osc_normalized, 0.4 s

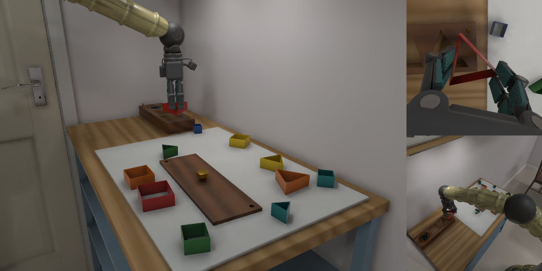R 846 -381 115, 0 -1 -100, -77 -63 0, 72. Base. Camera -43 -1012 358, 82 48 -32, 50 -87 -2

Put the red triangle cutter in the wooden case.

[0.161, 0.261, -0.072, 0.002, 0.005, -0.254, -0.22, 0.000, 0.000, 0.000]
